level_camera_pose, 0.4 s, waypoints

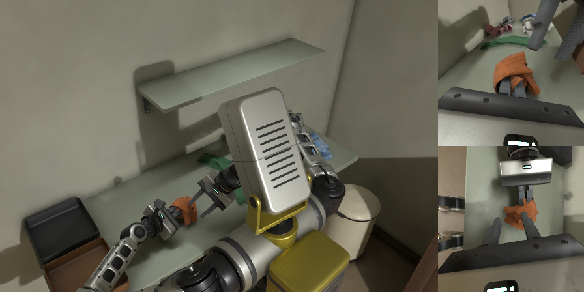R -64 825 775, -62 78 0, -67 -53 52, 43. L -121 868 814, 58 27 77, 66 40 -64, 4. Base. Camera 917, 0 60 80, 100 0 0
R484706444438578500433447552043 L470717453558527577566540436004 B500500500

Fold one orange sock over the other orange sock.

R477703444442581498433454558048
